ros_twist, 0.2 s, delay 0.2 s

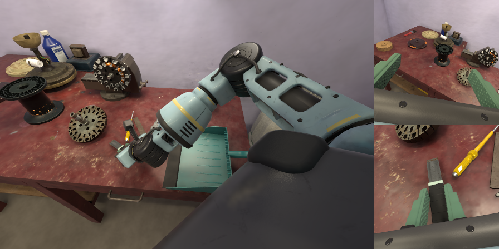R 594 -95 27, 76 20 -62, 25 -97 -1, 25. L 475 362 505, 93 -28 -26, -31 -94 -11, 110. Camera 185 -51 523, 53 -44 -73, -64 -77 0

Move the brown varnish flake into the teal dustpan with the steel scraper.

right_twist: {linear: {x: -0.031, y: -0.006, z: 0.014}, angular: {x: -0.05, y: 0.15, z: 0.00}}
right_gripper: {position: 0.022}
left_twist: {linear: {x: 0.000, y: 0.000, z: 0.000}, angular: {x: 0.00, y: 0.00, z: 0.00}}
left_gripper: {position: 0.110}
